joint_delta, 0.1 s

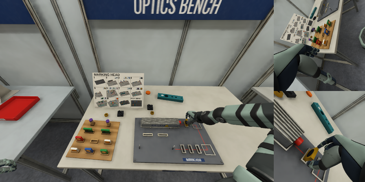R joints 152 57 -18 113 10 18 -45, 434 -459 65, 0 -1 -100, 96 -27 0, 31, tips 13 9 105, 13 68 105, 5 37 55, -8 35 49. L joints 86 102 108 96 83 -34 -144, 320 476 181, 0 0 -100, -57 82 0, 81, tips 13 10 103, 18 -89 104, 3 -89 105, -11 -90 102. Torso joints 778. Base. Head -13 40. Camera 136 -20 671, 74 -18 -65, -23 -97 0

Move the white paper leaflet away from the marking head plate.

R554462476518516471527503t500498500i500503500m500500506r500499504 L500500502499502500500500 T499 B500500500
